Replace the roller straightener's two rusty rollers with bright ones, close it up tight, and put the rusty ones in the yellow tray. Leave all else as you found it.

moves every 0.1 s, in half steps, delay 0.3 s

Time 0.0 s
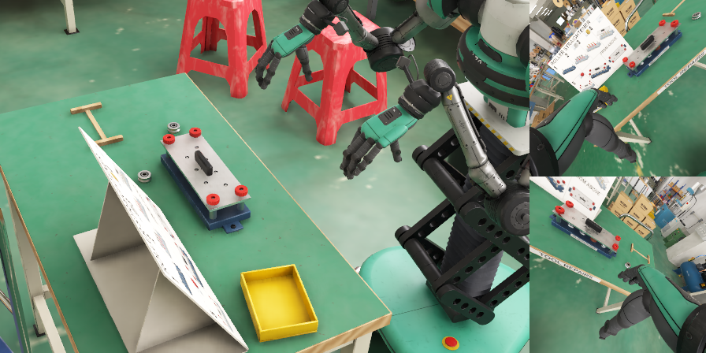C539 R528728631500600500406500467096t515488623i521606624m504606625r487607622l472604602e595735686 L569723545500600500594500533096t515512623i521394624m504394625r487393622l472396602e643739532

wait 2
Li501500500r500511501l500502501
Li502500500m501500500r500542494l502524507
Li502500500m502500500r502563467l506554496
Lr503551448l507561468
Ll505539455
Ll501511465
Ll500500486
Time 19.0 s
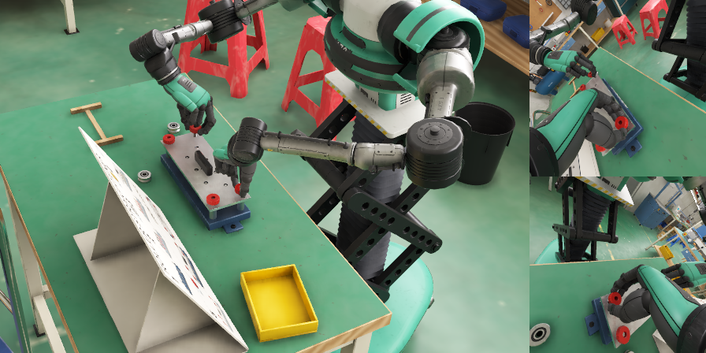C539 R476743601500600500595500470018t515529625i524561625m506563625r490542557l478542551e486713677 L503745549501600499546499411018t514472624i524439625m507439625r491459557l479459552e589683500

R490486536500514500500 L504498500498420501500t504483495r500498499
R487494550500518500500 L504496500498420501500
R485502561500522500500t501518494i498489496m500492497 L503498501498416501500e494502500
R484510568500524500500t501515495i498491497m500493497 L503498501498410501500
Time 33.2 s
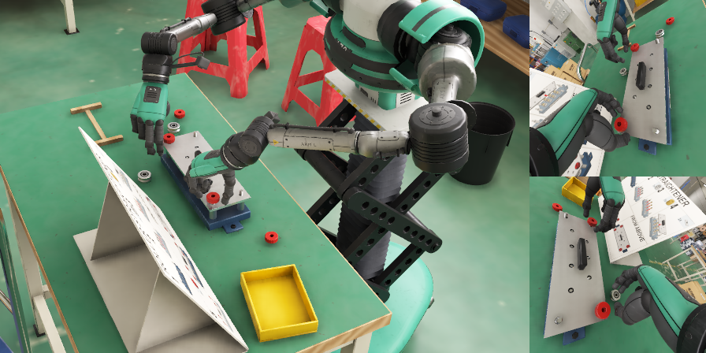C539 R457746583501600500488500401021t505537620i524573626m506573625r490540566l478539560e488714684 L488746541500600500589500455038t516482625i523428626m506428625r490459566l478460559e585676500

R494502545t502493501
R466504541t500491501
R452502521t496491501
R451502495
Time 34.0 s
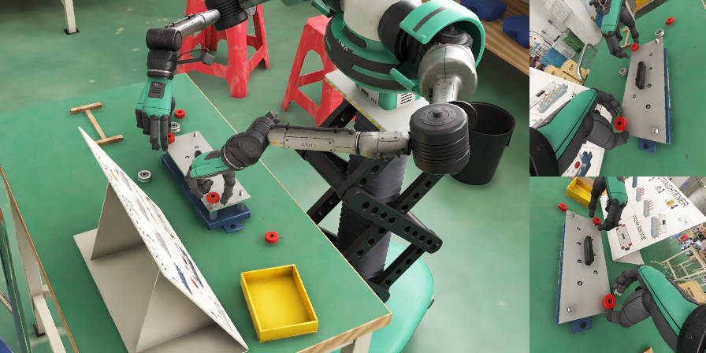C539 R456746589500600500488500401040t515517625i524573626m506573625r490540566l478539560e489713688 L488745542500600500589500455036t515479625i523428626m506428625r490459566l478460559e586676501

R543500494t503503500
R546500512t506501500
R534500534t507496501
R515500546t505493501
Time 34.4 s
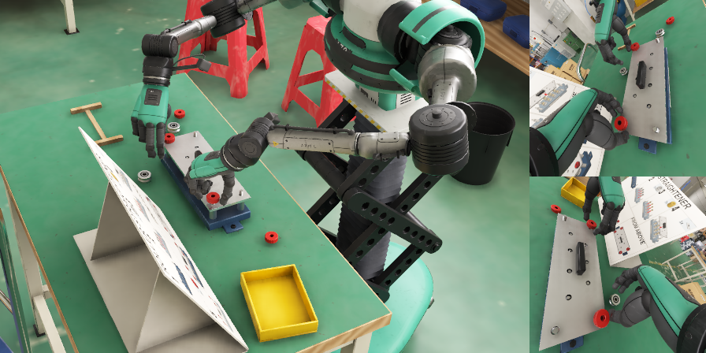C539 R459745582500600500488500401035t510523624i524573626m506573625r490540566l478539560e488714684 L488745541500600500589500455036t515479625i523428626m506428625r490459566l478460559e586676501

R491504544t502491501
R474504533t499493500
R479502523t498497500
R493498516t497500500
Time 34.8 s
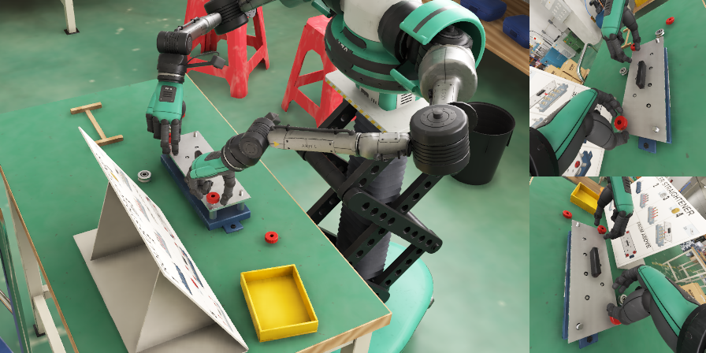C539 R464745588500600500488500401034t518523624i524573626m506573625r490540566l478539560e490714692 L489745541500600500589500455036t515479625i523428626m506428625r490459566l478460559e586676500

Rt498502500
hold
hold
L500500500
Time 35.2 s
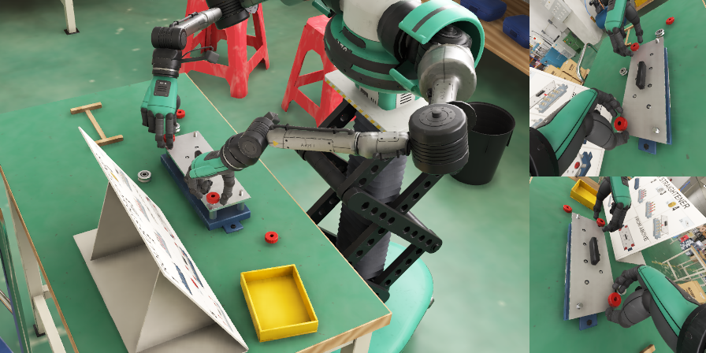C539 R461746593500600500488500401038t516519624i524573626m506573625r490540566l478539560e491713694 L488745542500600500589500455036t515479625i523428626m506428625r490459566l478460559e586676501

hold
R500498500
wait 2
L500500500500532500500
L500500500500564500500e481530505
L501500502500580500500
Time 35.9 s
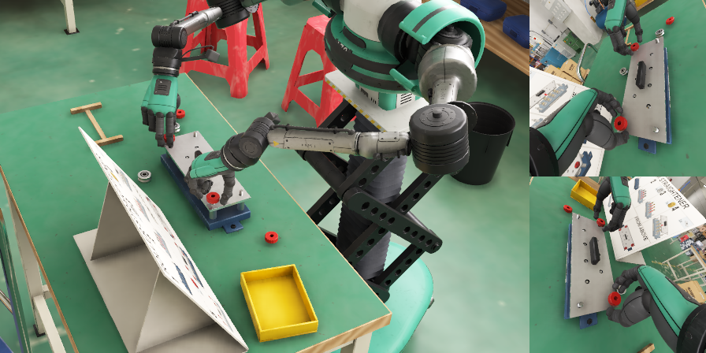C539 R461745593500600500488500401037t515521624i524573626m506573625r490540566l478539560e491713694 L489745542500600500589500455036t515479625i523428626m506428625r490459566l478460559e586676501

L501500502500588500500
L501496502500594500500
L501496502500596500500
L502498499500598500500
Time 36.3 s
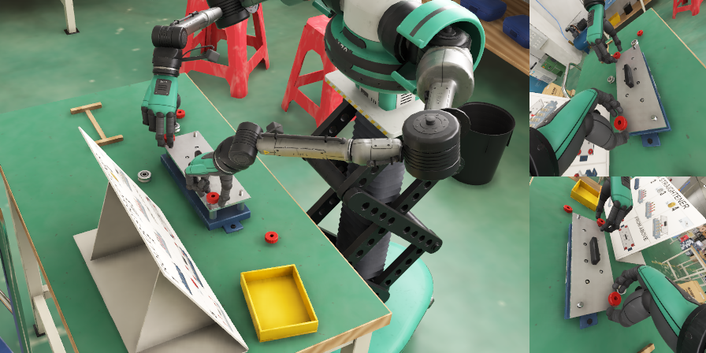C539 R461745593500600500488500401037t515521624i524573626m506573625r490540566l478539560e491713694 L489746541500600500561500420036t515479625i523428626m506428625r490459566l478460559e579682502

L502500499500598500500e417502547
L500500500499596498500
L500500500497596499500e419486557
L502500499497574499500
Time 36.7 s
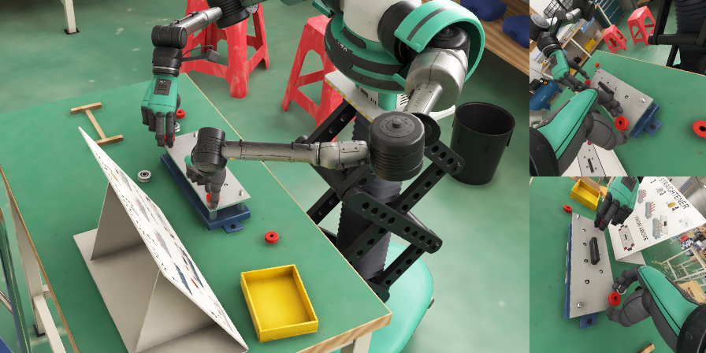C539 R461745593500600500488500401037t515521624i524573626m506573625r490540566l478539560e491713694 L489745542499600501494501400036t515479625i523428626m506428625r490459566l478460559e563685510

L499498498497538499500
hold
hold
hold
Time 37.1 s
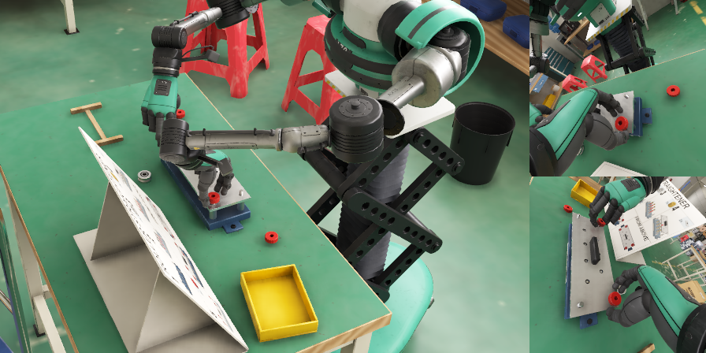C539 R461746593500600500488500401037t515521624i524573626m506573625r490540566l478539560e491713694 L489745542500600501440501420036t515479625i523428626m506428625r490459566l478460559e552684519

R480502482 L501500497498514501500t500494500i500505500m500504501
R465504464 L501500497500528500500
R477502451 L499500498500522500500t500494500i500505500m500504500
R500500451t499504500 Lt500498500i500506500m500506500
